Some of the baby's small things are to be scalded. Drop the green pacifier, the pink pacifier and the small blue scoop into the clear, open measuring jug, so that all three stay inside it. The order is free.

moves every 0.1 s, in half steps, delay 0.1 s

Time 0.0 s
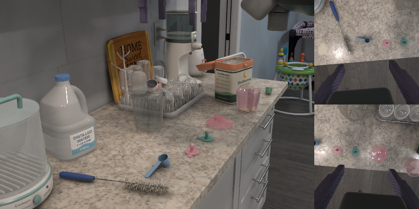C519 R535531539500600500551500586080e584493554 L499521474500600500551500586080e512484425

hold
R500504500 L500504500
R500512500e500512500 L500512500e500512500
R500526500e500528500 L500526500e500528500
R500540500e500542500 L500540500e500542500
R500550500e500548500 L500550500e500548500
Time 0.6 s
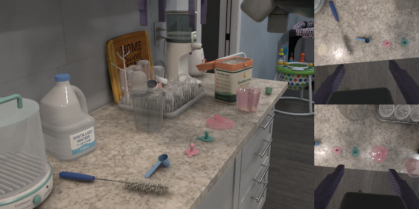C519 R535534539500600500551500586080e584496554 L499524474500600500551500586080e512487425

R500556500e503552500 L500556500e500552497
R500554500e503550500 L500554500e500550497
R500548500e501546502 L500548500e500546500
R500546500e500546500 L500546500e500546500
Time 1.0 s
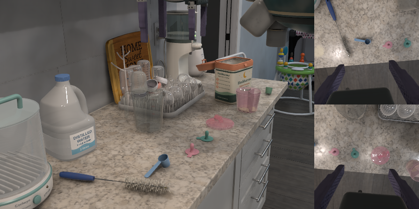C519 R535543539500600500551500586080e584505554 L499533474500600500551500586080e512497424

R500544500e500546500 L500544500e500544500
R500548500e500548500 L500546500e500546500
R500546500e500546500 L500546500e500548500
R500546500e500546500 L500546500e500546500
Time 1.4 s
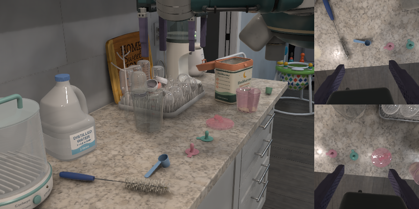C519 R535552539500600500551500586080e584515554 L499543474500600500551500586080e512506424

R500544500e500546500 L500546500e500546500
R500546500e500548500 L500546500e500546500
R500548500e500548500 L500548500e500548500
R500548500e500546500 L500546500e500548500
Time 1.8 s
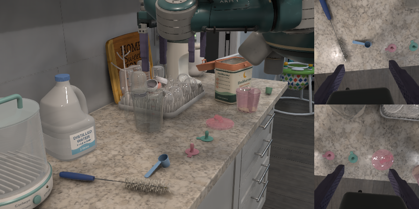C519 R535562539500600500551500586080e584524554 L499552474500600500551500586080e512515424

R500540500e500542500 L500540500e500544500
R500526500e497534500 L500526500e500534503
R500512500 L500512500
hold
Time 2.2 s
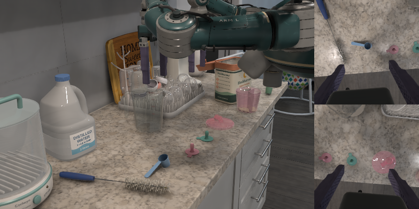C519 R535571539500600500551500586080e584532554 L499561474500600500551500586080e512524425

hold
hold
hold
hold
R503514493500500500460e505500504 L501508487e500498483
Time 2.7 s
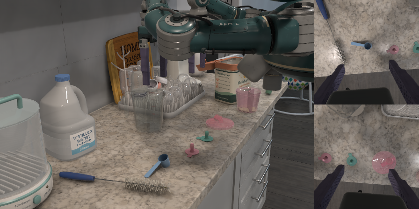C519 R535571539500600500551500586080e583533554 L499561474500600500551500586080e512524425

R506528484500500500460e509504506 L501516470e498496460
R511550470500500500460e513510508 L503526446e503494434
R514566461e513512508 L506532429e511494416
R516578454500500500462e511516505 L509538415e519498406
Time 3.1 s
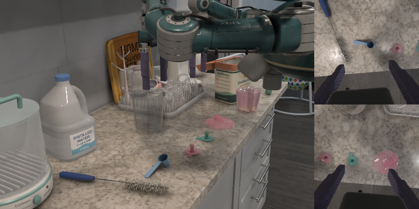C519 R536576536500600500551500586073e585534555 L499564468500600500551500586080e512524418

R517582451 L510542410e527504407
R517586448 L508544408
R517584448 L508544411
R516578454 L508542411
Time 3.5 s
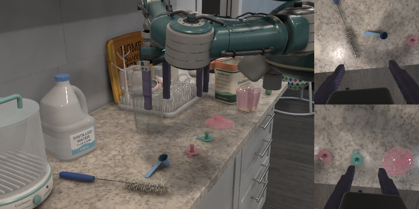C519 R539592527500600501551499586038e586539555 L501572452500600500551500586080e517524399

R514566461 L508540414
R509548471 L507536424
R506532481 L505530438
L503520456
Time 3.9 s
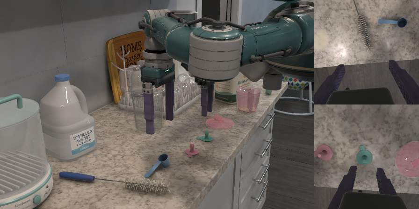C519 R541605519500600501551499586035e586547551 L502580435500600500551500586080e526525385

R500506497 L502512472
R500500500 L501506487
hold
hold
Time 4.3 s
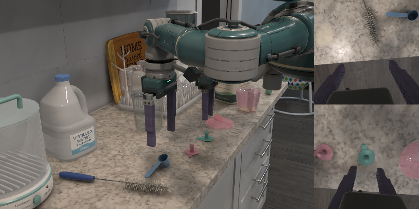C519 R542607518500600501551500586035e586548551 L503583428500600500551500586080e530525380

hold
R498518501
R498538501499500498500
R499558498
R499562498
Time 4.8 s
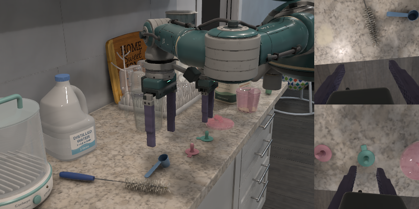C519 R542611518500600500551500586035e587549550 L503583428500600500551500586080e530525380

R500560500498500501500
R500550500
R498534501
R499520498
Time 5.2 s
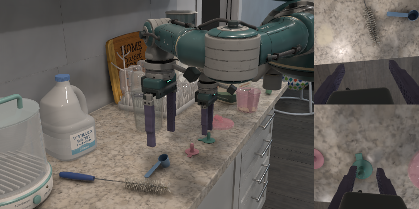C519 R542622518501600499551500586035e588554547 L503583428500600500551500586080e530525380

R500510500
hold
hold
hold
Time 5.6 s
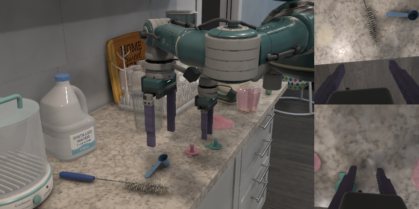C519 R541625518500600499551500586035e588555547 L503583428500600500551500586080e530525380

R502478499498498497500
R504454495496496491500
R511440475493496483500
R521446451489494478500
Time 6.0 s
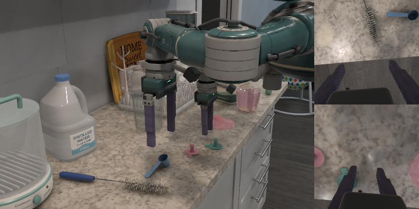C519 R542619517504600497549500587035e587554547 L503583428500600500551500586080e530525380

R527480432489494478500e470496472
R526514430490494483500
R519542450495498489500
R510552476
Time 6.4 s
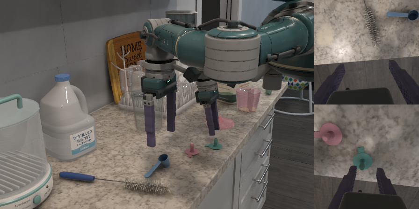C519 R547617504517598491546500589035e582553543 L503583428500600500551500586080e530525380

R502546496
R500530500
R500514500
R500506500
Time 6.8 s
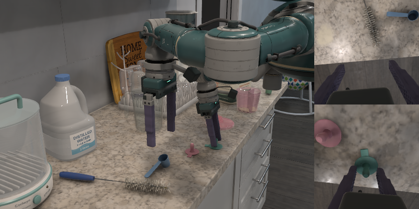C519 R547625503518598491546500589035e582556539 L503583428500600500551500586080e530525380

hold
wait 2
R500498500500500500473
hold
hold
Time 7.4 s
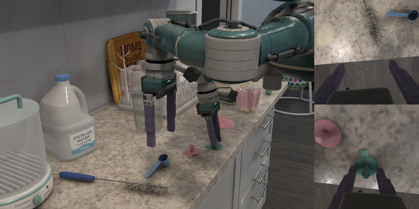C519 R548625503518598491546500589035e582557539 L503583428500600500551500586080e530525380

hold
hold
hold
hold
hold
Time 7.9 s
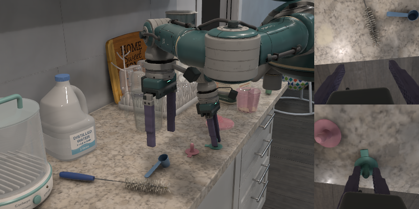C519 R548625503518598491546500589017e582557539 L503583428500600500551500586080e530525380

hold
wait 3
R497484502
R490462507501498504500
R476434517505496511500
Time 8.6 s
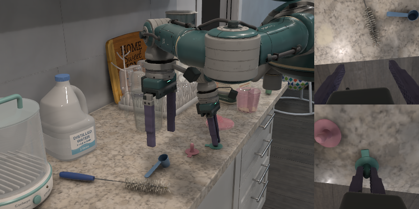C519 R548625503518598491546500589011e582556539 L503583428500600500551500586080e530525380

R464416528508496519500
R451406537512496524500
R445404547512494528500
R435404551515494531500
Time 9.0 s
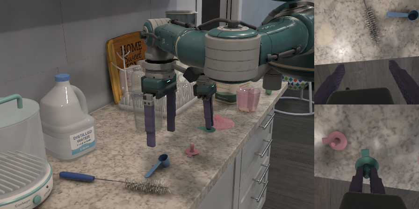C519 R541609508507600496544500590011e581549544 L503583428500600500551500586080e530525380

R431410554516494533500e496444525
R422420560517494534500
R414430568517492537500
R409446572517492537500
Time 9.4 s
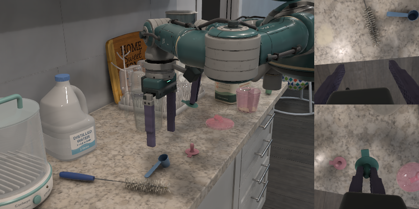C519 R527591519485599507540500592011e580539549 L503583428500600500551500586080e530525380

R406456574515492536500
R409470572516494533500
R420482564514496530500
R440492547511496522500
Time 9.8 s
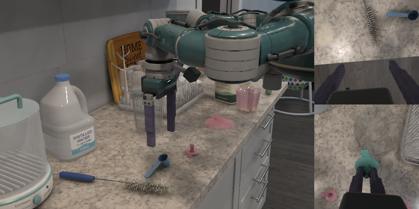C519 R509582533462591515535499594011e580535551 L503583428500600500551500586080e530525380

R462496529508496514500
R480500514503498508500
hold
hold
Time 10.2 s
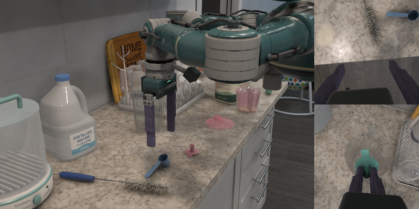C519 R500580540452585519533498594011e580535551 L503583428500600500551500586080e530525380

R500500500
hold
R497506502
R489518505
R481536508
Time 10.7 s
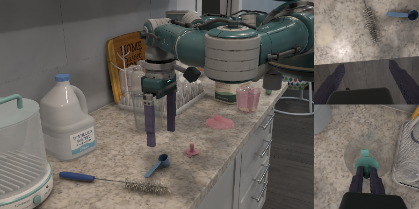C519 R500581541451585519533498594011e580535551 L503583428500600500551500586080e530525380

R475552513
R470562516
R467566516
R469560515
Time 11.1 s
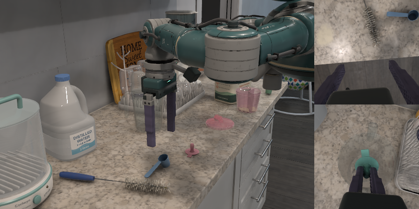C519 R496590543452586519533498594011e578539547 L503583428500600500551500586080e530525380

R473552514
R478540511
R486528508
R492514503
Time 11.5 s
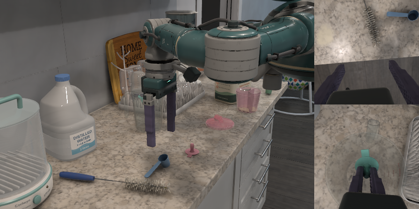C519 R490601546452586519533498594011e574542540 L503583428500600500551500586080e530525380

R497506502
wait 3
R500500500500500500525
hold
hold
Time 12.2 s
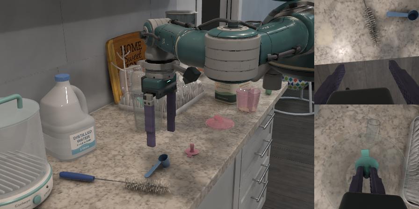C519 R489603546451585519533498594011e573543538 L503583428500600500551500586080e530525380

hold
hold
hold
hold
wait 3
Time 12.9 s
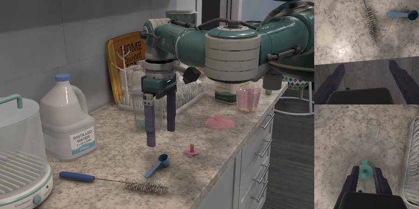C519 R489603546451585519533498594031e573543538 L503583428500600500551500586080e530525380

hold
hold
R503492498
R511478495
R524454488e519480541
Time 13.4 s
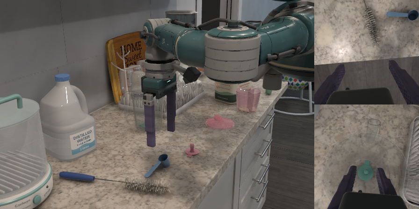C519 R490602546451585519533498594036e573543538 L503583428500600500551500586080e530525380

R535432480
R547420469498502497500
R556418455497502492500
R560436436494504485500
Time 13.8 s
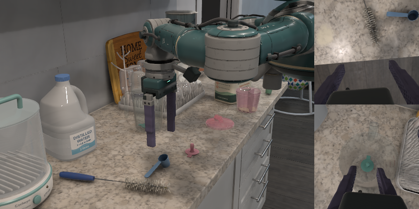C519 R497588541452586519534499594036e578538547 L503583428500600500551500586080e530525380

R561466417488508476500
R559498404484510470500
R558526402483512466500
R557548401482512464500e468512452
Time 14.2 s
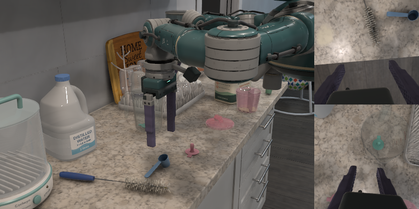C519 R509583525466593514539500592036e577535546 L503583428500600500551500586080e530525380

R553564406482512464500
R549574414483510466500
R548580419483510466500
R543584426485510469500
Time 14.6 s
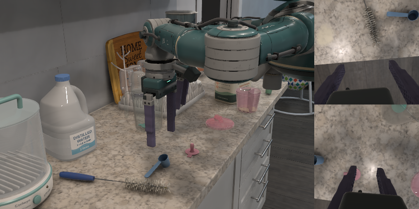C519 R519596507490599504546501589036e571539537 L503583428500600500551500586080e530525380

R538586436486510473500
R530586452489508481500
R521582471494504487500
R510572486497502495500
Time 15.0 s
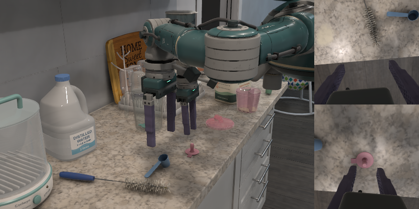C519 R526613496507600496552500586036e570547526 L503583428500600500551500586080e530525380

R504560495499500498500
R502546499
R500530497
R500516500
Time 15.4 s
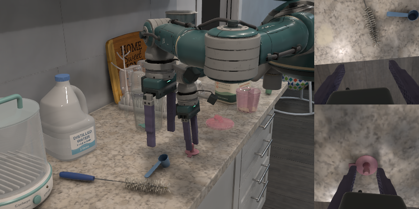C519 R527624494509599495552499586036e570552520 L503583428500600500551500586080e530525380

hold
R500502500
hold
hold
R500500500500500500473
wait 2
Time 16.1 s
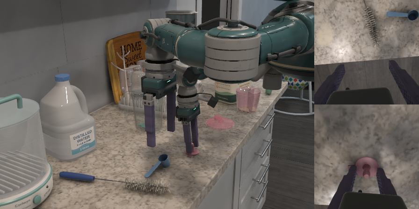C519 R527625494509599495552500586036e571552519 L503583428500600500551500586080e530525380

hold
hold
hold
hold
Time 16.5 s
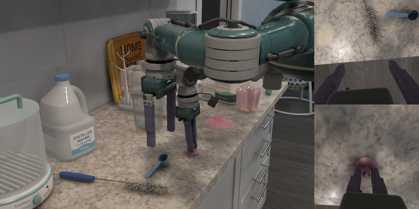C519 R527625494509599495552500586012e571552519 L503583428500600500551500586080e530525380

hold
R500500500500500500497
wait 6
R498482501
R495460506501500502500
R488432521503498508500
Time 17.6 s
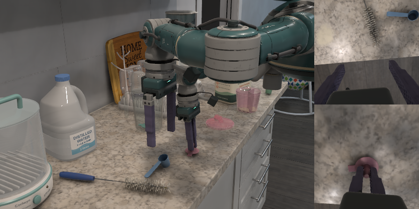C519 R527624494509599495552500586011e571552520 L503583428500600500551500586080e530525380

R478414535508496514500e498464556
R467404553511494519500
R459406566515492524500
R452410578515490528500
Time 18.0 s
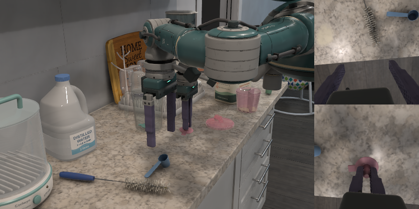C519 R523609500500600500550500587011e570546529 L503583428500600500551500586080e530525380

R449418583518488532500
R445422585518490532500
R443422589519490533500
R443426589520488535500
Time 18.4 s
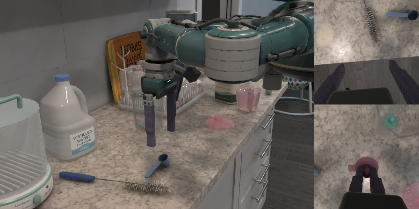C519 R512590519477597511543500590011e572538540 L503583428500600500551500586080e530525380

R443432589520488535500
R447452584519490533500e524478537
R453474572515492528500e524492530
R469500549511494519500
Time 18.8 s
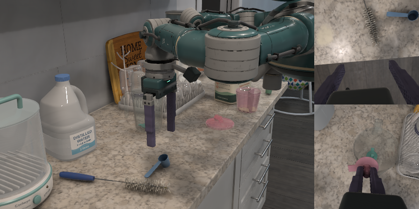C519 R501578536454587521536497593011e577533547 L503583428500600500551500586080e530525380

R486518525505496511500
R496518508
R500508503501500502500
hold
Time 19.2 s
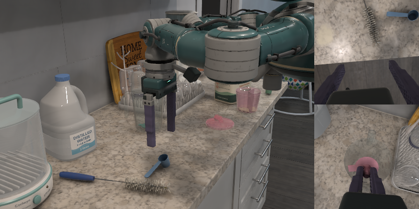C519 R498580541448582522534496594011e580535550 L503583428500600500551500586080e530525380

hold
R494512502
R487528506
R479546512
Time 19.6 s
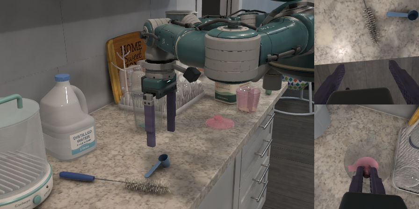C519 R497582541448582523534496594011e579535550 L503583428500600500551500586080e530525380

R473556517
R469564519
R469564519
R473556517
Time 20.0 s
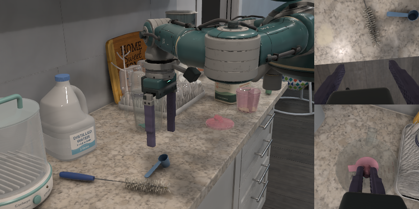C519 R492593544448583523534496594011e577539545 L503583428500600500551500586080e530525380

R476548512
R484534509
R489522505
R495510503
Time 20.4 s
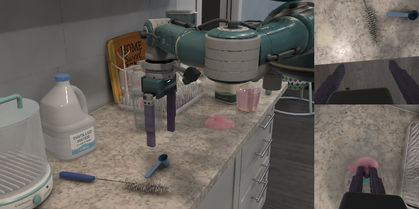C519 R488602547448583523534496594011e574543539 L503583428500600500551500586080e530525380

hold
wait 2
R500500500500500500536
hold
hold
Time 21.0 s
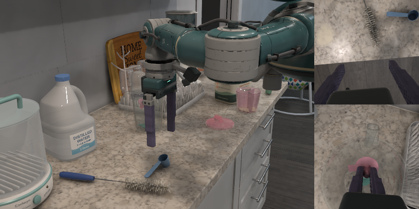C519 R487602547448582523534496594011e573543538 L503583428500600500551500586080e530525380

hold
hold
hold
hold
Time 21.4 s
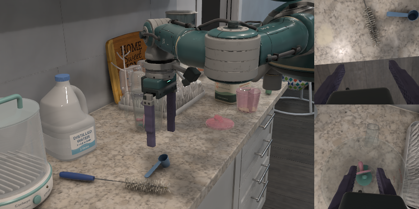C519 R487602547448582523534496594040e573543538 L503583428500600500551500586080e530525380

hold
R503492498
R511478495
R521454488
